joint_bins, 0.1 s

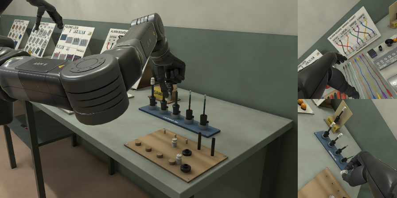R joints 117 83 -91 116 82 -70 16, 474 -377 945, 3 -13 -99, 96 29 0, 2, tips 16 35 124, 16 59 125, 7 45 62, -10 42 56, -22 42 51. L joints 114 71 -56 108 87 -104 35, 439 361 1104, 0 0 -100, -100 0 0, 96, tips 15 12 123, 21 -106 124, 4 -106 125, -13 -107 122, -28 -104 102. Torso joints 179. Base. Camera -113 -926 1197, 64 70 -32, 74 -68 0

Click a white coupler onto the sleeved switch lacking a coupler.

129 117 129 119 129 126 130 1 128 128 128 128 128 128 128 128 128 128 128 128 128 128 128 128 128 128 128 128 128 128 255 128 128 128 128 128 128 128 128 128 128 128 128 128 128 128 128 128 128 128
